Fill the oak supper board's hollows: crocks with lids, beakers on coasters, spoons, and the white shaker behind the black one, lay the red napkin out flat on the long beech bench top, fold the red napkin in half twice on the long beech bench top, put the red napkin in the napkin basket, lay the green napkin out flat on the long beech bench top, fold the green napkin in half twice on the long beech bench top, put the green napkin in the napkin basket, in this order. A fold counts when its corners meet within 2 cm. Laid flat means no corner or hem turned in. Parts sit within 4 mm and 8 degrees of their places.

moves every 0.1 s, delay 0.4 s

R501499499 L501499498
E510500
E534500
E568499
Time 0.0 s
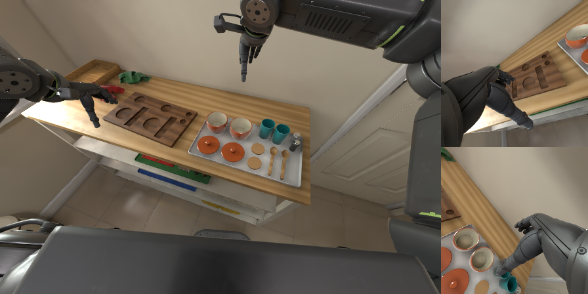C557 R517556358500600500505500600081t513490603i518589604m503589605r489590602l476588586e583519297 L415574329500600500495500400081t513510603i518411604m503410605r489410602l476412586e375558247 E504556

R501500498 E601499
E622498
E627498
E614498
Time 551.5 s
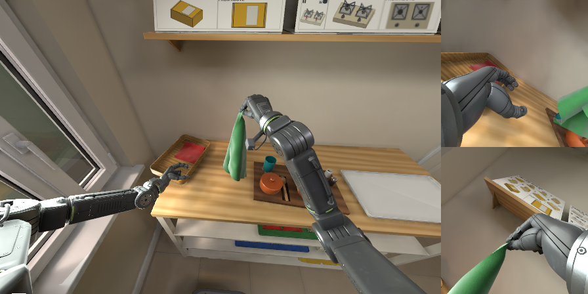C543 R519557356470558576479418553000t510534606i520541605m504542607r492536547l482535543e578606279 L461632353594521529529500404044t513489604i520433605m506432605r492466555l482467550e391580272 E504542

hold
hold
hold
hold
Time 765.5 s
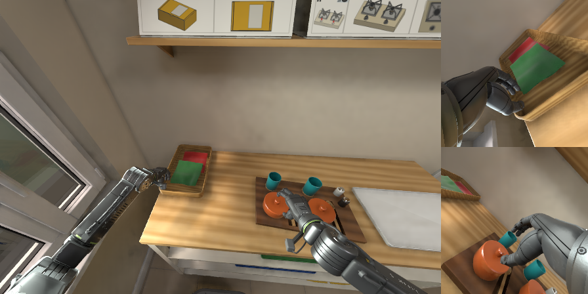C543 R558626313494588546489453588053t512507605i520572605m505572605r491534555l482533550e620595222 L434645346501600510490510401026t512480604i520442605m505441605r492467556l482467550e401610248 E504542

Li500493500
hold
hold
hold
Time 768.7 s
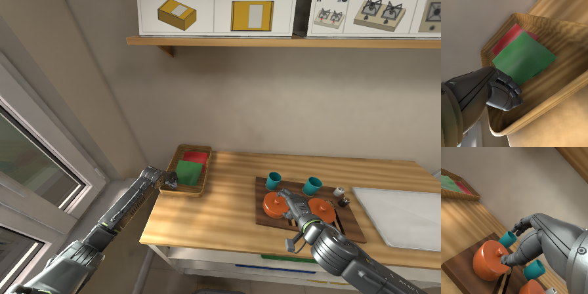C543 R558626312494588546489453588053t512507605i520572605m505572605r491534555l482533550e620595222 L441660352500600493491493401005t513470604i520452605m505452605r492466556l482467550e412614262 E504542

hold
hold
hold
L500500501
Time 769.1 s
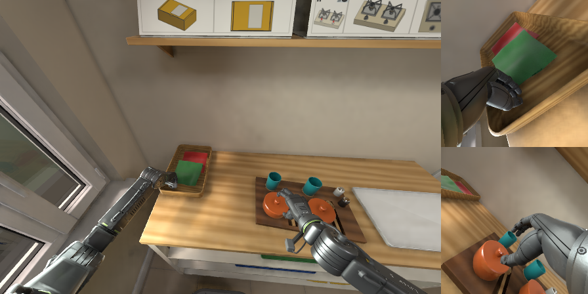C543 R558626312494588546489453588053t512507605i520572605m505572605r491534555l482533550e620595222 L441661352500600493491493401005t513470604i520452605m505452605r492466556l482467550e413614261 E504542

L500499503
L501499505
L501499506
L501499506
L500499507
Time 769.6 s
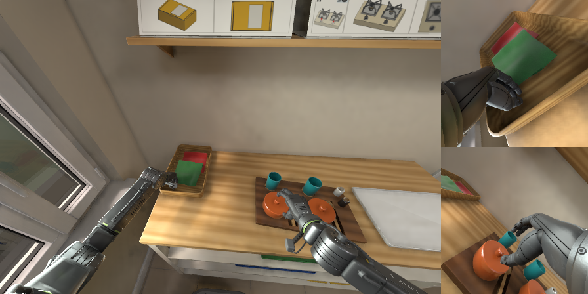C543 R558626313494588546489453588053t512507605i520572605m505572605r491534555l482533550e620595222 L441661352500600493491493401004t513470604i520453605m505453605r492466556l482467550e413614262 E504542

L500499507
L500500506
L500500506
L500499505
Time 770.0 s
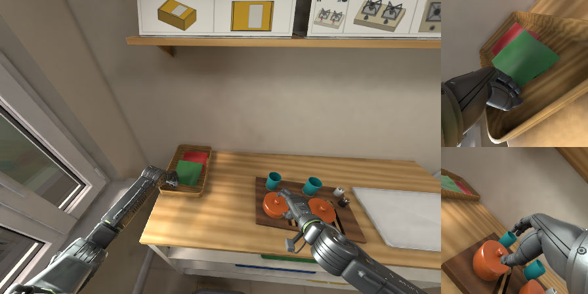C543 R558626313494588546489453588053t512507605i520572605m505572605r491534555l482533550e620595222 L441661354500600493491493401005t513470604i520453605m505452605r492466556l482467550e414614264 E504542

L500499505
L500499504
hold
hold
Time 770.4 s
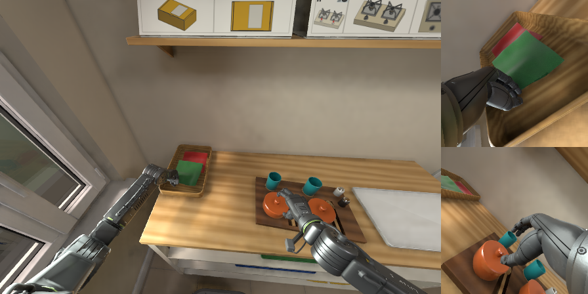C543 R558626312494588546489453588053t512507605i520572605m505572605r491534555l482533550e620595222 L441661357500600493491493401004t513470604i520453605m505453605r492466556l482467550e415613266 E504542

hold
hold
L500501502
L500501504
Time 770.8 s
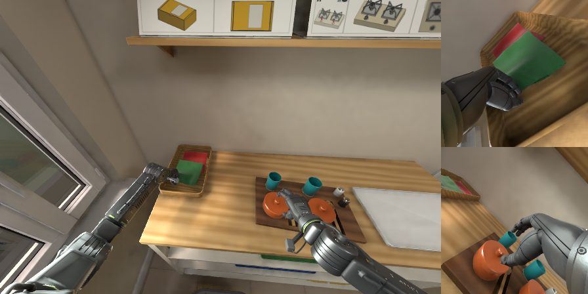C543 R558626312494588546489453588053t512507605i520572605m505572605r491534555l482533550e620595222 L441661358500600493491493401004t513470604i520453605m505453605r492466556l482467550e415613267 E504542

L500501504
L499500503
L499498502
L499495501i501498501m500498500
L499491500
L499488498
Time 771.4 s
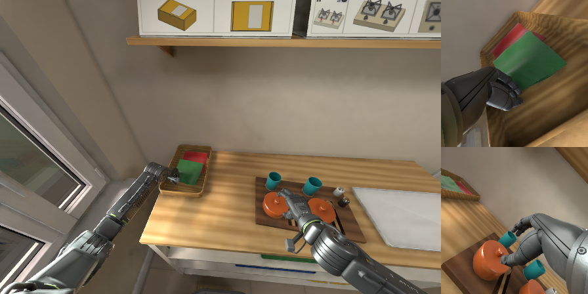C543 R557626313494588547489453588053t512507605i520572605m505572605r491534555l482533550e620595222 L441662359500600493491493401004t513470604i519453605m505453605r492466556l482467550e416613268 E504542

L500486497m500501500
L500486496i500501499m500501500
L500489497
hold
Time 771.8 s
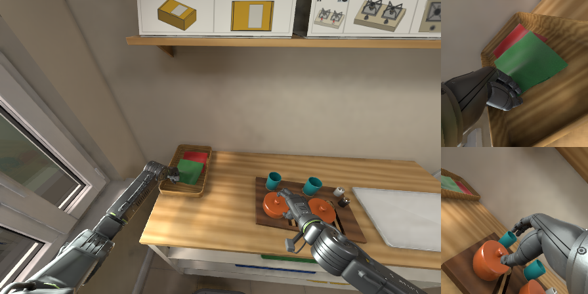C543 R558626312494588546489453588053t512507605i520572605m505572605r491534555l482533550e620595222 L441660359500600493491493401006t513470604i520452606m505451605r492466556l482467550e416612268 E504542

hold
hold
hold
hold
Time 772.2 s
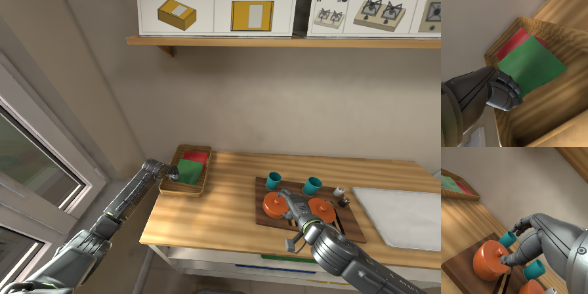C543 R558626312494588546489453588053t512507605i520572605m505572605r491534555l482533550e620595222 L441656359500600493491493401005t513470604i520453605m505452605r492466556l482467550e415612268 E504542

L498495496501500500500t500501500i500498500m500498500
L497489494503500500500t500503500i500496500m500496500
L493482488505500499500t500505500i500495500m500495500
L489476483508500499500t500503500m500497500
L484476476510500499500t500507500i500493500m500493500
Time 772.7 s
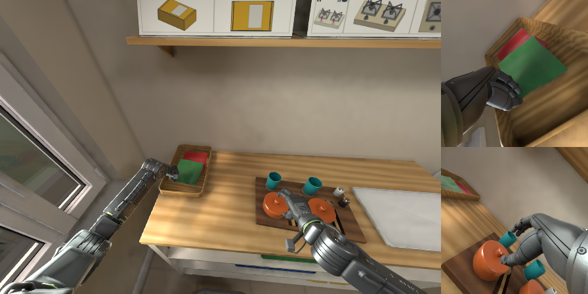C543 R557626312494588546489453588053t512507605i520572605m505572605r491534555l482533550e620595222 L441656359500600493491493401005t513470604i520452605m505452605r492466556l482467550e414612268 E504542

L480479471512501499500t500503500i500497500m500497500
L477483467512501499500t500507500i500493500m500493500
L477486467512501498500t500503500i500498500m500498500
L480489472510501498500t500507500i500493500m500493500
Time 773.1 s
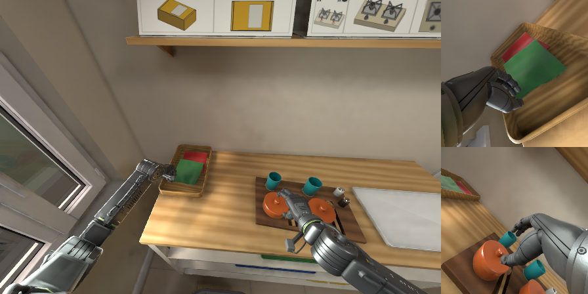C543 R557626312494588546489453588053t512507605i520572605m505572605r491534555l482533550e620595222 L438650355500600500491500400016t512475604i520446605m505446605r492466556l482467550e409612261 E504542

L485492478508501499500t500511500i500489500m500489500
L491495487t500516500i500485500m500485500
L495497493t500514500i499487500m500487500
hold
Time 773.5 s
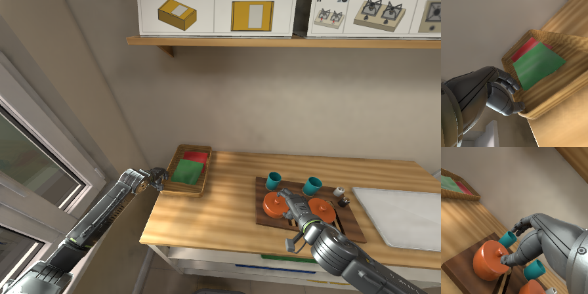C543 R558626313494588547489453588053t512507605i520572605m505572605r491534555l482533550e621595222 L432645346501599513491513401028t512481604i520441605m505440605r492466556l482467550e400610247 E504542

hold
hold
hold
L495499501503500499500
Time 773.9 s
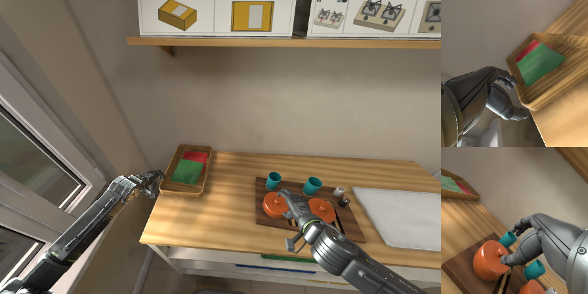C543 R558626313494588546489453588053t512507605i520572605m505572605r491534555l482533550e620595223 L429644343502598517490517402060t512497605i520424605m506424605r492466556l482467550e398608243 E504542

L490498504506500499500
L482498508511500498500
L477498511515500498500
L474500515519500498500
L474502519521500498500
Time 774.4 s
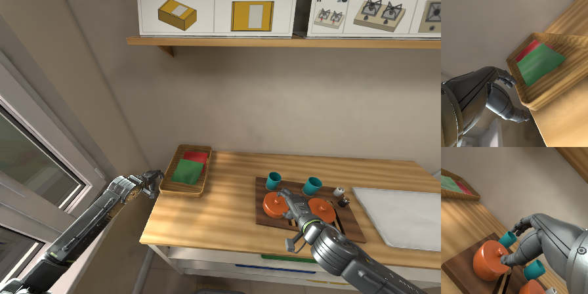C543 R558626313494588546489453588053t512507605i520572605m505572605r491534555l482533550e620595222 L429644343502598518490519402062t512498604i519424605m506423605r492466556l482467550e397608242 E504542

L479506523522500498500
L485510525522500498500
L491513526522500497500
L495513525521500498500
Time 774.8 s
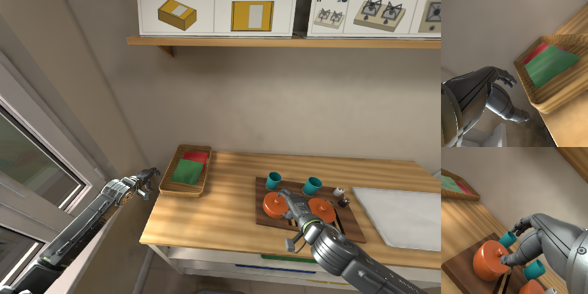C543 R558626313494588546489453588053t512507605i520572605m505572605r491534555l482533550e621595222 L422643347504594534490534406062t512498604i519424605m506423605r492466556l482467550e397608239 E504542

L497512521518500498500
L499509516514500499500
L499505510
hold
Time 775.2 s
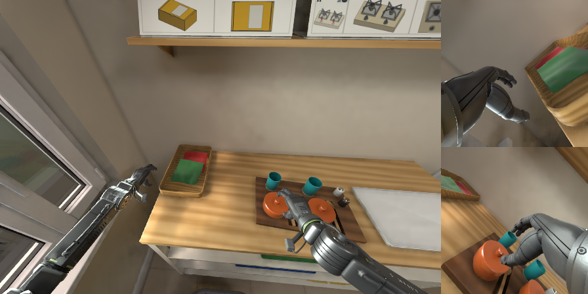C543 R558626313494588546489453588053t512507605i520572605m505572605r491534555l482533550e621595223 L417646356506584554491555417062t512498605i519424605m506423605r492466556l482467550e401612241 E504542

L500501501
hold
hold
hold
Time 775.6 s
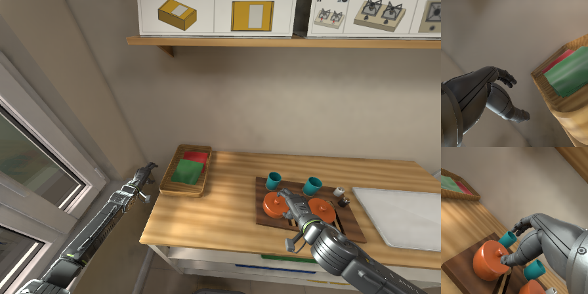C543 R558626313494588546489453588053t512507605i520572605m505572605r491534555l482533550e620595222 L416648361507575566492566425062t512498604i519424605m506423605r492466556l482467550e404614244 E504542

Rt500497500i500503500m500503500 L500494496499500500500t500501500i500499500m500499500
L501487493498499500500t500502500i500497500m500497500
Rt500493500i500506500m500507500 L501477488496499500500t500504500i500496500m500496500
Rt500497500i500503500m500503500 L502469483494499500500t500502500i500498500m500498500
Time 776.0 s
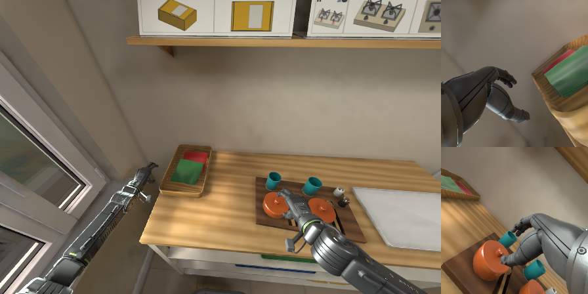C543 R558626313494588546489453588053t512507605i520572605m505572605r491534555l482533550e620595222 L416649362507575566492567426062t512498604i519424605m506423605r492466556l482467550e405614244 E504542

Rt500493500i500507500m500507500 L504464477492500501500t500506500i500495500m500494500
Rt500497500i500503500m500503500 L507463473490500501500t500502500i500498500m500498500
Rt500492499i500505500m500508500 L510464471490500501500t501506499i500496501m500493500
Rt500496500m500503500 L511467471490500501500t501502500i500497500m500497500
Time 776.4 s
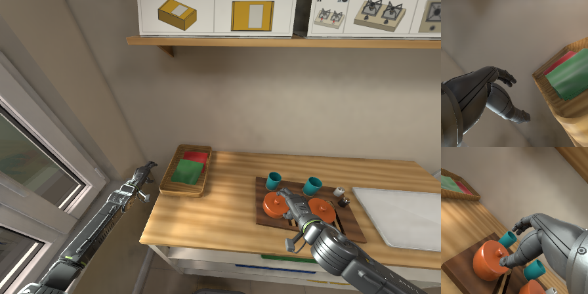C543 R558626313494588546489453588063t512501605i520577605m505578605r491534555l482533550e620595222 L416643359506577564493564423069t512502604i520420605m506420605r492466556l482467550e403614240 E504542

Rt500493499i500507499m500508500 L511473475492500501500t500505499i500495499m500494500
Rt500495499i500506499m500505500 L510480480494500501500t500503499i500497499
L506488487
L503494493
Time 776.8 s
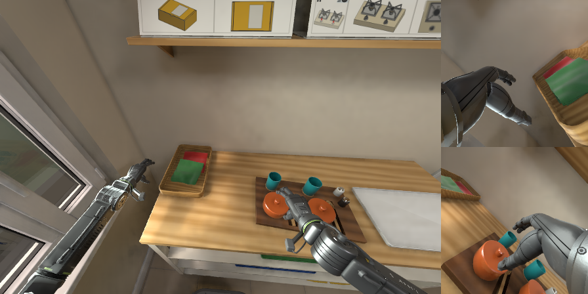C543 R558626313494588546489453588077t512494604i520583605m506584605r491534555l482533550e620595223 L419632351506583555492555417081t513507604i520414605m506414605r492466556l482467550e399611234 E504542

L501497497499500500500
hold
hold
hold
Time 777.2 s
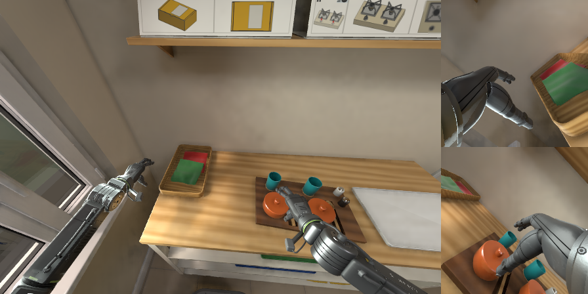C543 R558626313494588546489453588081t512489603i520589604m506589606r491534555l482533550e620595223 L421628346505586551492551414081t513510603i520411604m506410605r492466556l482467550e398609232 E504542

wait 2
B496500500
B483500500
B467500500
B455500500
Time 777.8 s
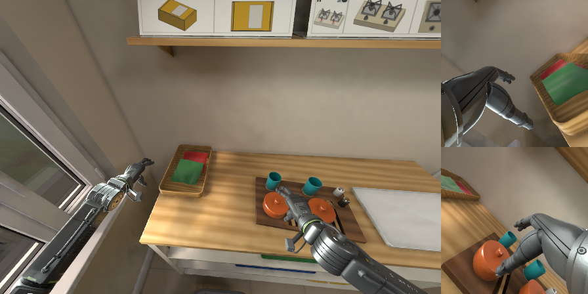C543 R558626313494588546489453588081t512489603i520589604m506589605r491534555l482533550e620595223 L422628346505586550492551414081t513510603i520411604m506410605r492466556l482467550e398609232 E504542

B450500500
B453500500
B465500500
B482500500
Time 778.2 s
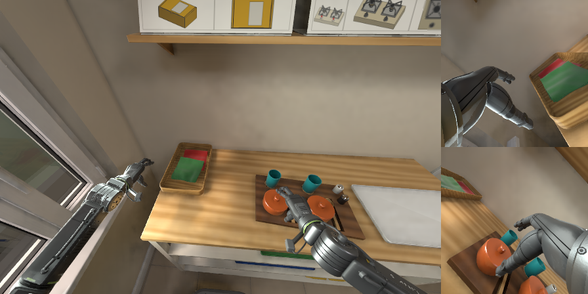C544 R557626311494589546489454588081t512489603i520589604m506589605r491534555l482533550e620594216 L421628344505587550492550414081t513510603i520411604m506410605r492466556l482467550e397609225 E504542

hold
hold
hold
hold
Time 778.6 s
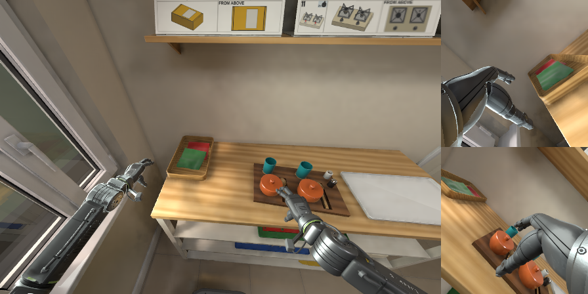C543 R558626314494588547489452587081t512489603i520589604m506589605r491534555l482533550e621595226 L422627347505586551492551415081t513510603i520411604m506410605r492466556l482467550e398610235 E504542

hold
hold
hold
hold
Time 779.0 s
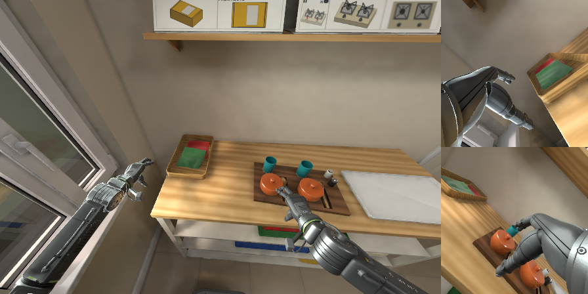C543 R558626312494589546489454588081t512489603i520589604m506589605r491534555l482533550e620595221 L422628345505586550492550414081t513510603i520411604m506410605r492466556l482467550e398609230 E504542

hold
hold
hold
hold
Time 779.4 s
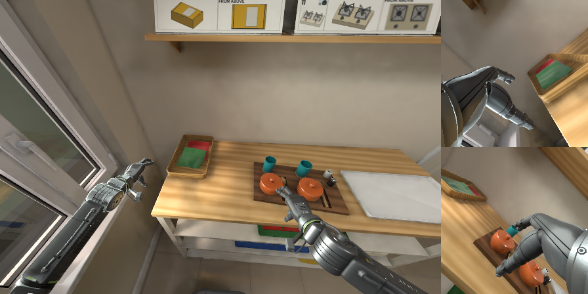C543 R558626313494588547489453588081t512489603i520589604m506589605r491534555l482533550e620595223 L422628346505586550492551414081t513510603i520411604m506410605r492466556l482467550e398609232 E504542

hold
hold
hold
hold
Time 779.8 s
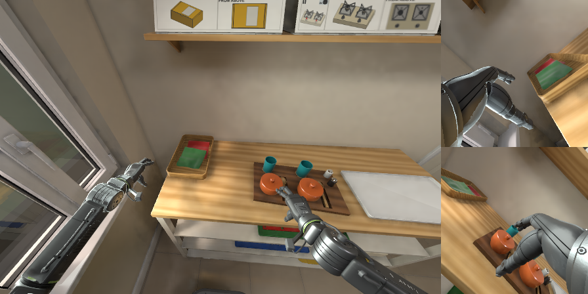C543 R558626313494588547489453588081t512489603i520589604m506589605r491534555l482533550e620595223 L422627346505586550492551414081t513510603i520411604m506410605r492466556l482467550e398609232 E504542

hold
hold
hold
hold
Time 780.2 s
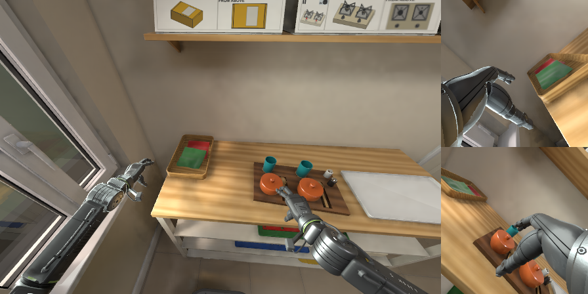C543 R558626313494588546489453588081t512489603i520589604m506589605r491534555l482533550e620595222 L422628346505586550492551414081t513510603i520411604m506410605r492466556l482467550e398609232 E504542

hold
hold
hold
hold
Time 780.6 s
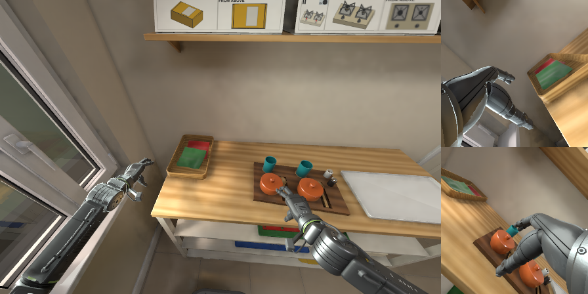C543 R558626313494588546489453588081t512489603i520589604m506589605r491534555l482533550e620595223 L422628346505586550492551414081t513510603i520411604m506410605r492466556l482467550e398609232 E504542

hold
hold
hold
hold
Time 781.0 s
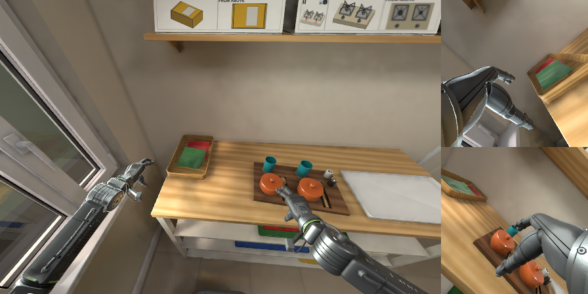C543 R558626313494588546489453588081t512489603i520589604m506589605r491534555l482533550e620595223 L422628346505586550492551414081t513510603i520411604m506410605r492466556l482467550e398609232 E504542

done
